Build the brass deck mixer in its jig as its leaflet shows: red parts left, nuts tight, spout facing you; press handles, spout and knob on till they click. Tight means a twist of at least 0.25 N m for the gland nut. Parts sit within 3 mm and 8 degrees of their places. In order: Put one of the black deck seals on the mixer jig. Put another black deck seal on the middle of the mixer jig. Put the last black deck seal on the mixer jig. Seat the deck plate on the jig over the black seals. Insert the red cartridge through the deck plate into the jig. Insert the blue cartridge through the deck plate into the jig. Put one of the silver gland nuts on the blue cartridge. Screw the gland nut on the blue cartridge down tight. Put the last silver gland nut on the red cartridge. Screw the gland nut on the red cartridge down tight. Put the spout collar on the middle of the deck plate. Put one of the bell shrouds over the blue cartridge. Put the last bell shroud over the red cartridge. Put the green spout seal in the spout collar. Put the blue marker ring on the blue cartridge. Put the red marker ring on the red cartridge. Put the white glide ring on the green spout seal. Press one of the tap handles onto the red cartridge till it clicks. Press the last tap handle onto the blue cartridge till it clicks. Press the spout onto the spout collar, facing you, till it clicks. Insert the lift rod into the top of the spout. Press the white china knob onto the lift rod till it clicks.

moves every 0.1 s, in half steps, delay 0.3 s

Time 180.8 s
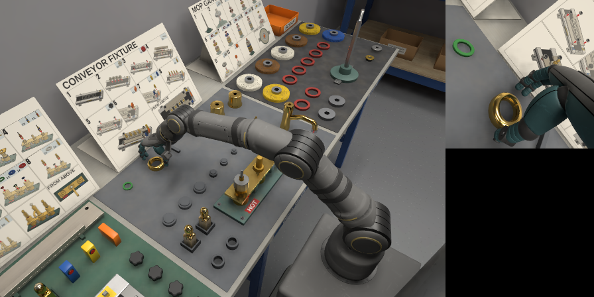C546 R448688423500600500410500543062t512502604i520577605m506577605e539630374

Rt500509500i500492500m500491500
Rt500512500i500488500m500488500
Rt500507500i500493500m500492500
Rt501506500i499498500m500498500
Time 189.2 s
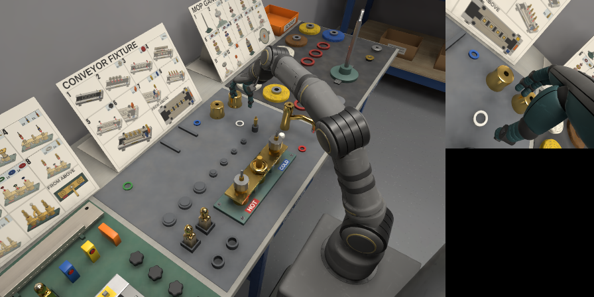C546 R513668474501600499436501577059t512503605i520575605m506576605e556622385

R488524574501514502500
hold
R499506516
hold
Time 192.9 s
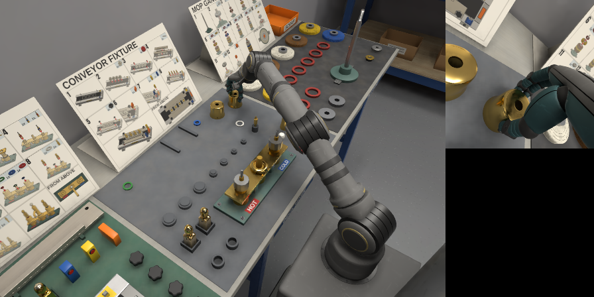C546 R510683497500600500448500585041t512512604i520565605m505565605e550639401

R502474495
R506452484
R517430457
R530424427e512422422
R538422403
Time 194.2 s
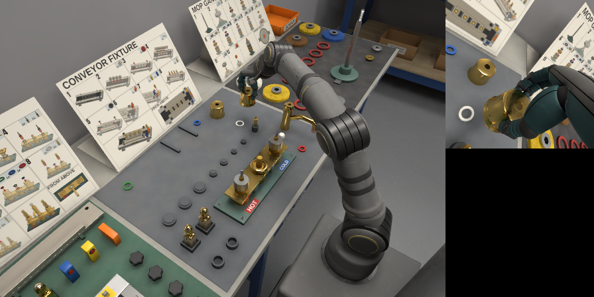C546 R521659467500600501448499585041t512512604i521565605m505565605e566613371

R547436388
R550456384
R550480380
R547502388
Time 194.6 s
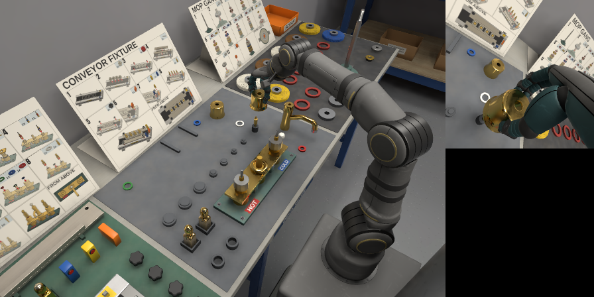C546 R528649449500600500448500585041t512512604i521565605m505565605e591610364

R539514404
R526512437
R513508465
hold
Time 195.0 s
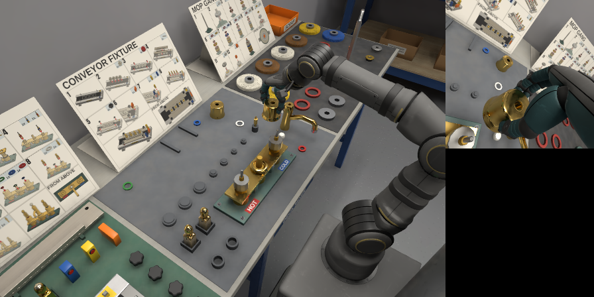C546 R535646431500600500448500585041t512512604i521565605m505565605e610615358

hold
hold
hold
hold
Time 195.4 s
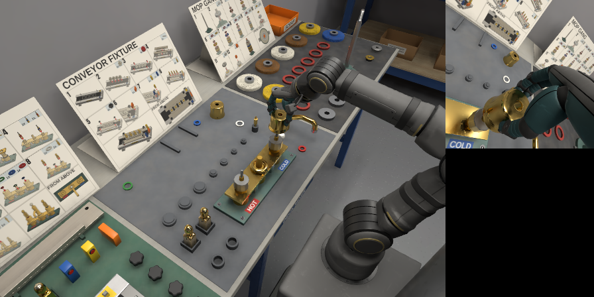C546 R537647425500600500448500585041t512512604i521565605m505565605e613616356

hold
hold
R499500503
hold
Rt503523495i498487497
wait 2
R499510503
R499522503
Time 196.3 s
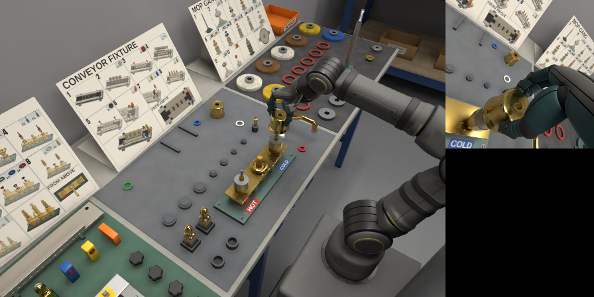C546 R537647425500600500448500585041t513512604i520565605m505565605e613616356

R499544503
R499556503
R498558501
R498550501
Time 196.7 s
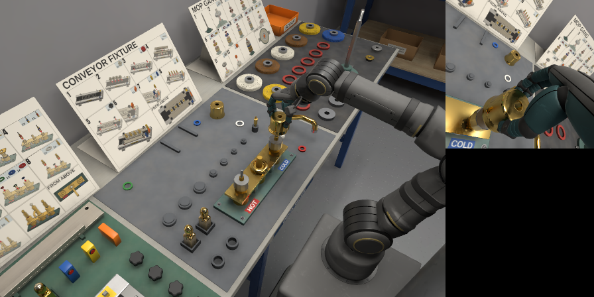C546 R537650425500600500448500585041t513512605i520565605m505565605e613616355

R498548501
R500550500e504502500
R500558500t501523495m500490497e504502500
R500560500e503500501
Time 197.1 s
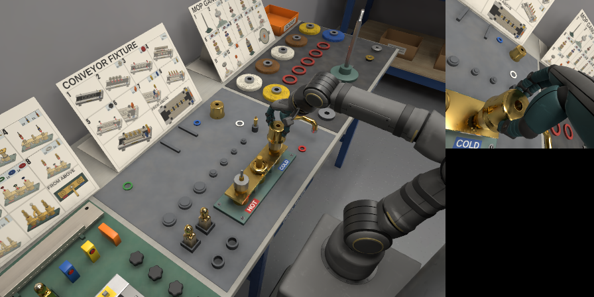C546 R537659425500600500448500585041t513512605i520565605m505565605e613616355

R499546503
hold
hold
hold
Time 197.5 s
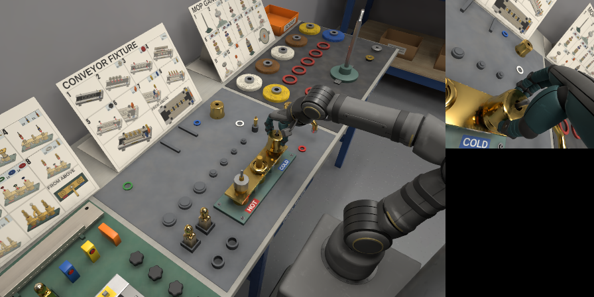C546 R537668425500600500448500585041t513512605i520565605m505565605e614616355

hold
R500500500t500517497i498491499m500492498
Rt500506500i499497500m500497500
Rt500499500i500501500m500501500
Rt500499500m500501500
Rt500499500i500502500m500502500
Rt500498500i500502500m500502500
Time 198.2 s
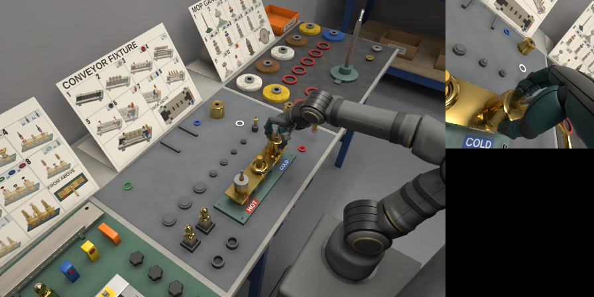C546 R537669425500600500448500585044t513510605i520566605m505566605e614616355

Rt500495500i500506500m500506500
Ri500506500m500506500
Rt500497500
Ri500502500
hold
Rt500501500
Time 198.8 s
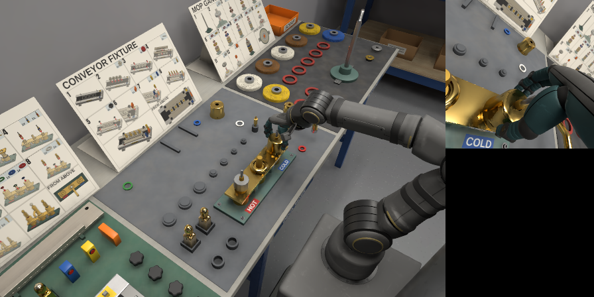C546 R537669425500600500448500585054t513505605i520572605m505572605e614616355

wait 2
R499472503t500498500i500502500m500502500
R497442504
R486410518
R473396532
R460410552500498500500
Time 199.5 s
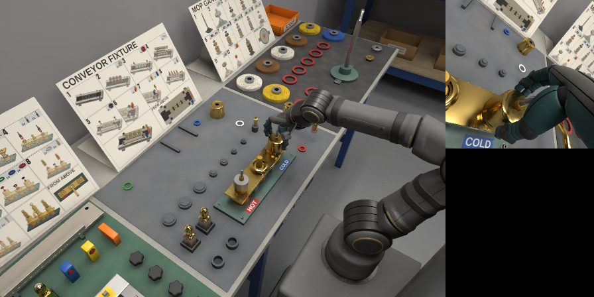C546 R537666425500600500448500585057t513504605i520574605m505574605e614616355

R447438567
R436482581
R427520594500496500500
R419544602
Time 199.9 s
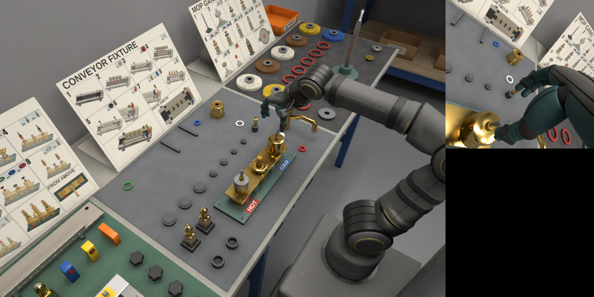C546 R533652431500600500447500585059t513504605i520575605m505575605e606613359

R419554606501496502500
R418554609504496503500
R419552611505496502500
R418554613505496502500
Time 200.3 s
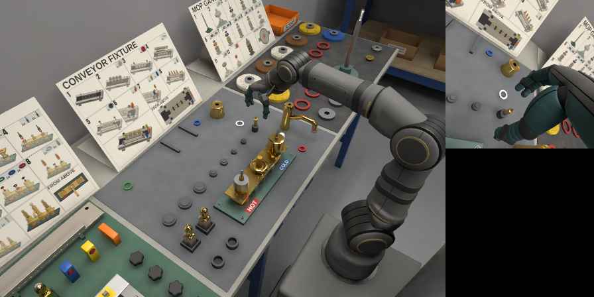C546 R521656446501600498446502584059t513503605i520575605m505575605e585609364

R417560611503496501500
R417564611501496502500
R418564609501496502500
R427558598
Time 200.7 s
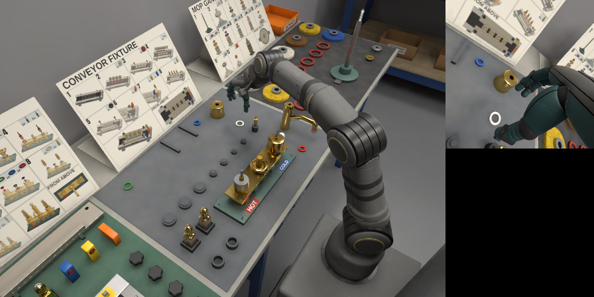C546 R508664463501600500444501583059t513503605i520575605m505575605e558616372

R440548583501498502500
R462534555
R481518531
hold
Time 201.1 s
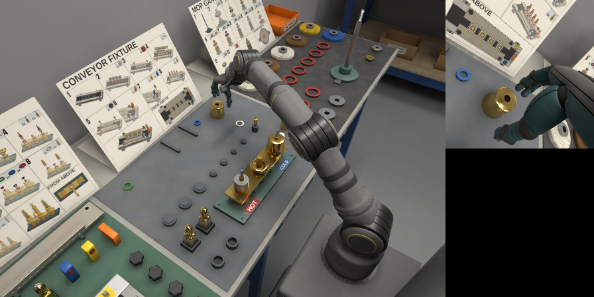C546 R496672478501600500442501581059t513503605i520575605m505575605e547630388

hold
hold
R501500502
hold
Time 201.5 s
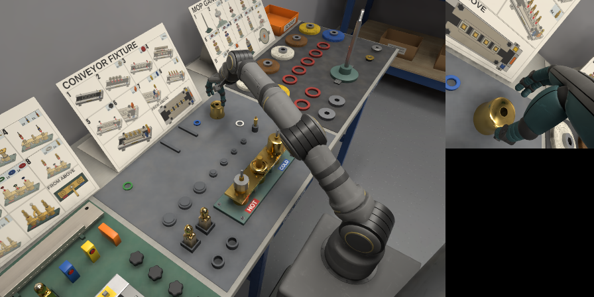C546 R494675482500600500442500581059t513503605i520575605m505575605e545634392

R500502500
R502516499498498501500
R501532497
R502546499
R502550499
R502536499
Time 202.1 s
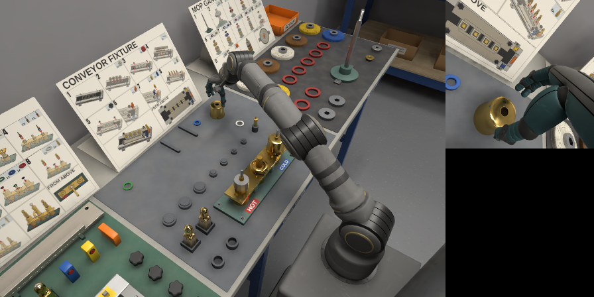C546 R494677482500600500442500581059t513503605i520575605m505575605e545634392

R502520499
R500508500
R500502500t500502500i500497500m500497500
Rt500508500i500492500m500492500
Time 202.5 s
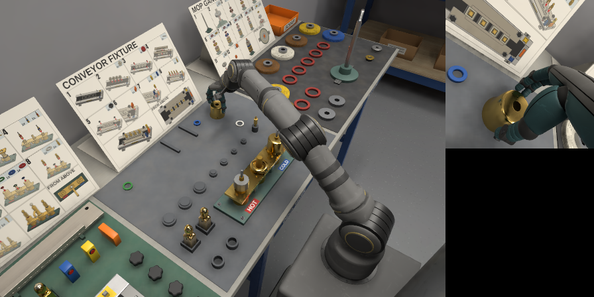C546 R494683482500600499441500581059t513503605i520575605m505575605e545634392

Rt500511500i500488500m500488500
Rt500511500i500488500m500488500
Rt500511500i500490500m500493500
Rt500503499i500499499m500499499
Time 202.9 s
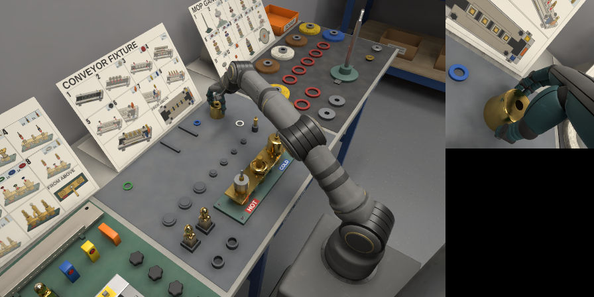C546 R494683482500600499441500581047t513509605i520568605m505568605e545634392

Rt501513498i499496499m500496498
Rt502521496i499492498m500491497
Rt502522496i499490499
Rt501523495i499488498m500488497
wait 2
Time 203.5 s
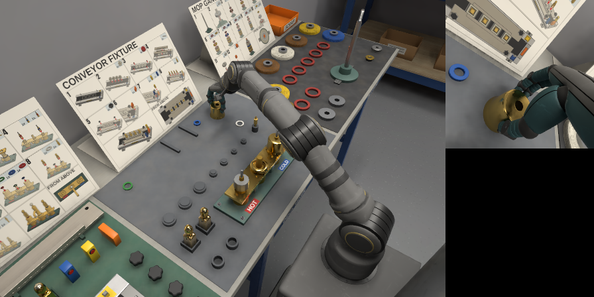C546 R494683482500600499441500581041t513512604i520566605m506566605e545634392

Rm499488497
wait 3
R505478487
R507458468501498502500
R513440434503496501500e516444435
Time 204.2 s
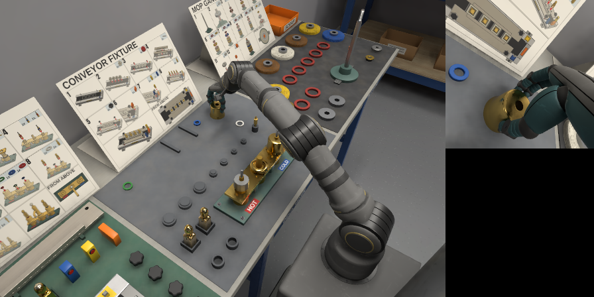C546 R494683482500600499441500581041t513512604i520565605m505565605e545634392

R520434405500494500500e531426410
R522436382500494500500e547420398
R526436371500494500500e567420398
R527438368500492500500
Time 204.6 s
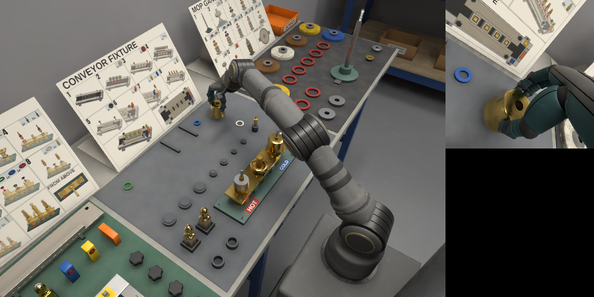C546 R495678476499600500440499580041t513512604i520565605m505565605e547627384

R527440368497492499500
R527440368497492499500
R527442368496492497500
R527442368496492497500
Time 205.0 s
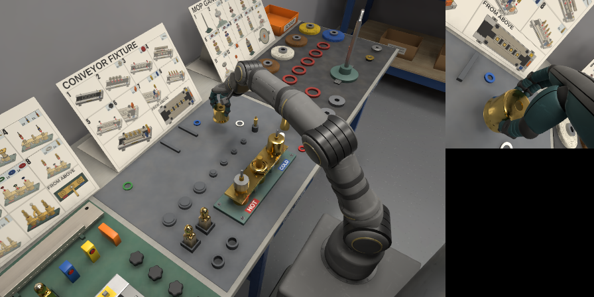C546 R498668457499600501438498578041t513512604i520565605m505565605e559615368

R528444370497492499500
R526440371
R529438372500494500500
R528434370500494500500
